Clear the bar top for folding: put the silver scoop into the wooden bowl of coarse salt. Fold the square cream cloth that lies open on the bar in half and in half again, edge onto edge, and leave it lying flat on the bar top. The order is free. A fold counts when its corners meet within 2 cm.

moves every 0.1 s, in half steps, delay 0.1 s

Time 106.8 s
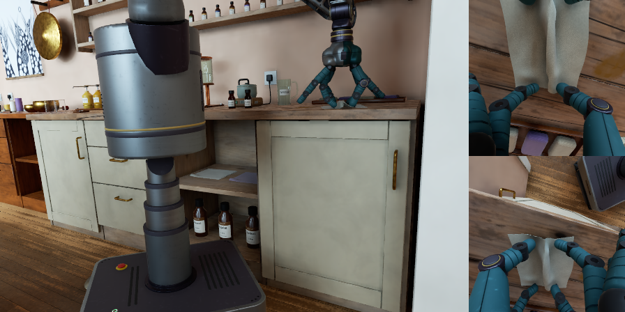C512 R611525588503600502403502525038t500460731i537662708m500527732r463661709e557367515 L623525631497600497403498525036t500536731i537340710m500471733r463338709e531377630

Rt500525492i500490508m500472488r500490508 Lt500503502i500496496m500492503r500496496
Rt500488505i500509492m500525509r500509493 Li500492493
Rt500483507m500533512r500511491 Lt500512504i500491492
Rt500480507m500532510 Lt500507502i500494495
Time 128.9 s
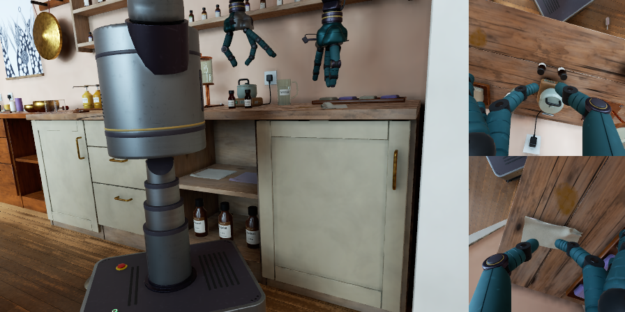C512 R607503612500600501512499599039t500465732i537664707m500533735r463664707e544355541 L506471684502600500405502530040t500535732i537336706m500467735r463336707e434305647

R513498512498528498500 L453492510
R508498510500520500500 L476496503
R508496507500514500500 L492496500
L500494498501500504500
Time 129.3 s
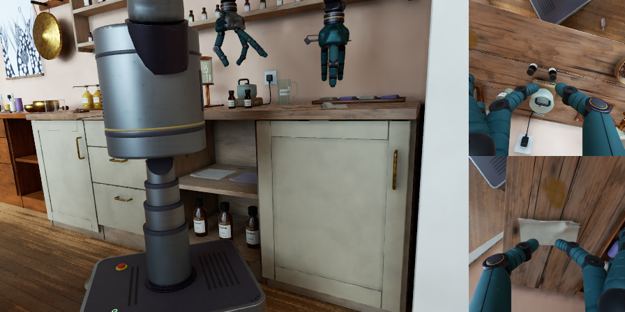C512 R609503615500600500528500596039t500465732i537664707m500533735r463664707e544357544 L499471685501600500404501529040t500535732i537336706m500467735r463336707e430304646

hold
hold
R497496497 L497498497
R499500496t500498500m500502500
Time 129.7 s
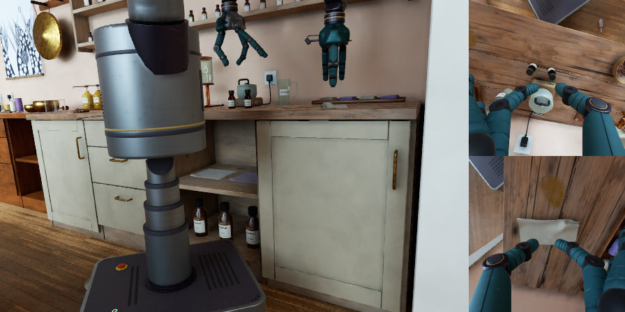C512 R610503615500600500529500596039t500465732i537664707m500533735r463664707e544358545 L499470686500600500404500529040t500535732i537336706m500467735r463336707e431304646

R502518498
R504540499t500498500m500502500
R506558501500498498500
R509562504
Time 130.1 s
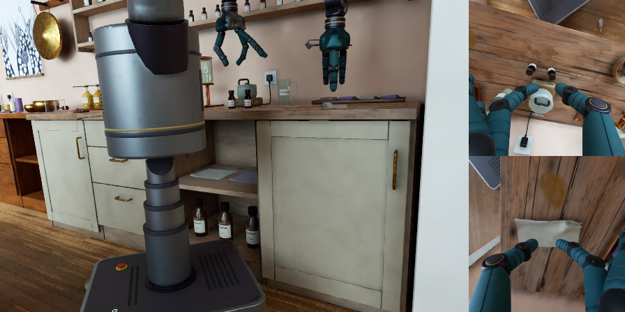C512 R610509615499600500529500596043t500463732i537664707m500534735r463664707e545361546 L499471685500600500404500530040t500535732i537336706m500467735r463336707e431304646

R507556503
R504544499
R502530498
R499520496
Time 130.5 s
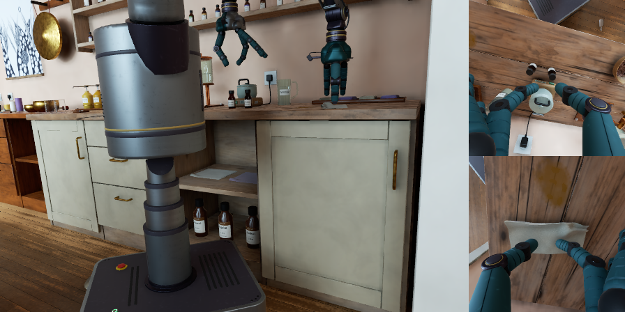C512 R612522616499600499528501596044t500463732i537664707m500535735r463664707e548370549 L500471686500600500404500530040t500535732i537336706m500467735r463336707e431304646

R499510496
hold
hold
hold
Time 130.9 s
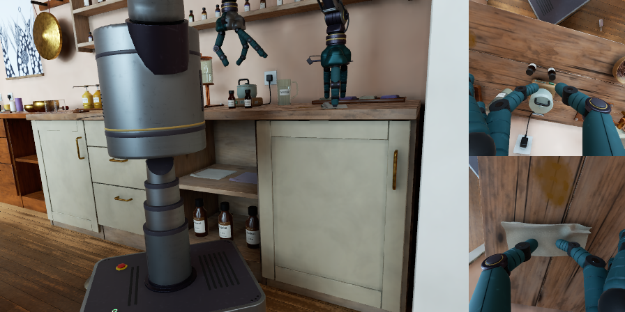C512 R612524616500600500528500596044t500463732i537664707m500535735r463664707e548372550 L499471686500600500404500530040t500535732i537336706m500467735r463336707e431304646

hold
R498498498
R498502498
R498506498
R499508496
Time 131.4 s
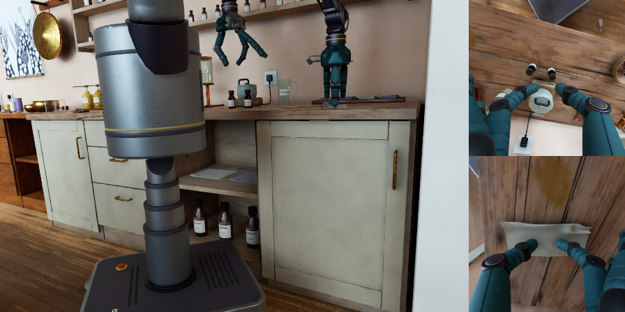C512 R612524616500600500528500596043t500463732i537664707m500534734r463664707e548372550 L499471685500600500404500530040t500535732i537336706m500467735r463336707e431304646

hold
L500496498
hold
Rt500500501
Rm500501501
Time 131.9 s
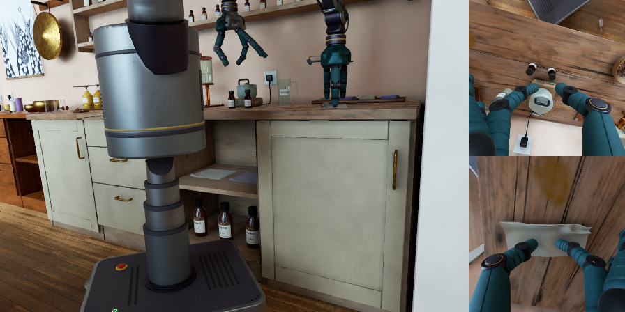C512 R612524616500600500528500596043t500463732i537664707m500534734r463664707e548373550 L499470686500600500404500529040t500535732i537336706m500467735r463336707e431304646

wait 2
R497508497500500500500
Rm500502501
R497506497498500500500
hold
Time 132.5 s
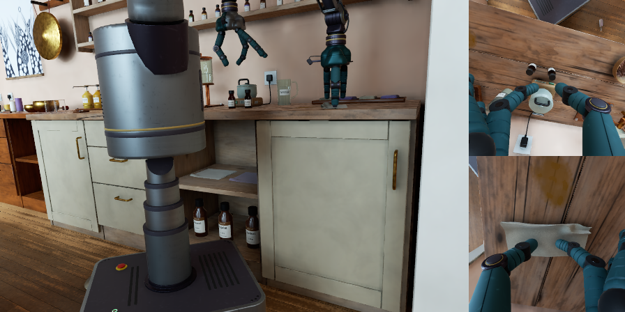C512 R612524616500600499528501596043t500462732i537664707m500534734r463664707e548373551 L499470686500600500404500529040t500535732i537336706m500467735r463336707e431304646

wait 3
Rm500503502
hold
hold
Rt500506500m500496501
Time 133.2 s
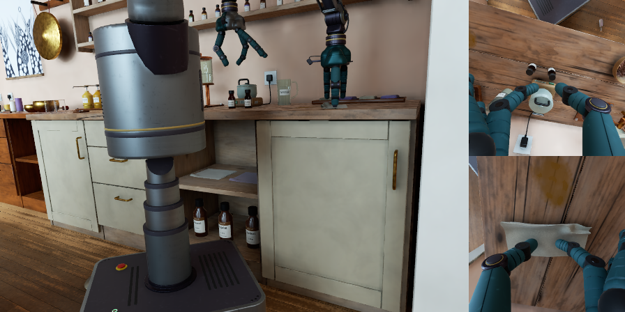C512 R612524616500600499528501596043t500462732i537664707m500534734r463664707e548373551 L499470686500600500404500530040t500535732i537336706m500467735r463336707e431304646

hold
Rt500506499m500495500
Rt500506500m500495500
Rt500506500m500495500
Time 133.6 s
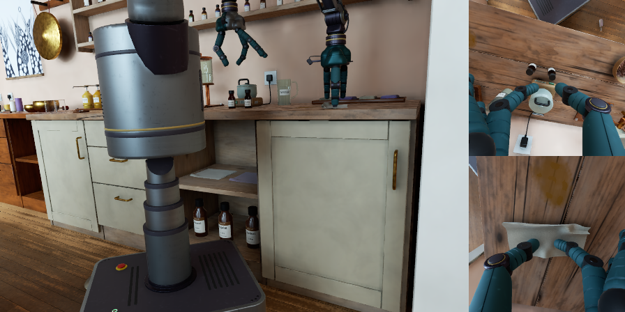C512 R612524616500600499528501596033t500468732i537664707m500529734r463664707e548373551 L499470686500600500404500530040t500535732i537336706m500467735r463336707e431304646

Rm500495500
Rt500505500m500496500
Rt500505500m500496501
Rt500505500m500496501
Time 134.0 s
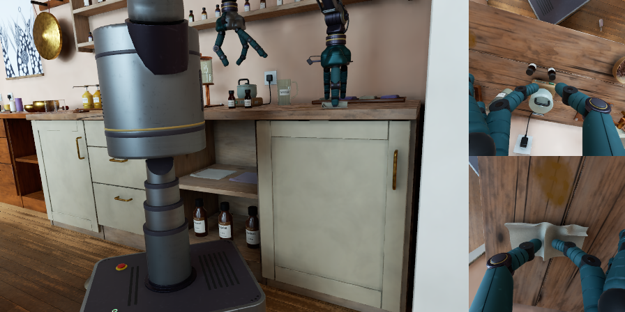C512 R612524616500600498528502596023t500473732i537664707m500524734r463664707e548374551 L499470685500600500404500530040t500535732i537336706m500467735r463336707e431304646

Rt500505500m500496500
Rt500505500m500495500
Rt500505500m500496500
Rt500499500m500496500
